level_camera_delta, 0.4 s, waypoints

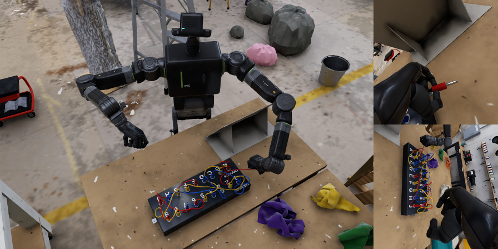R -260 1031 716, -8 91 -42, 98 0 -19, 16, tips 17 25 106, 17 69 108, 6 43 74, -10 41 66, -22 39 60. L 336 1296 754, 0 100 -4, 42 -3 -90, 3, tips 17 -34 106, 19 -58 108, 6 -45 63, -10 -41 56, -22 -41 51. Base. Camera 1365, -2 77 64, 100 3 0

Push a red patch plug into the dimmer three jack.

R501500500500500500501i500501499m500500500r500500500l500500500 L494463484486471517497t502484491i503517489m500500500r500498499l500500500 B500500500
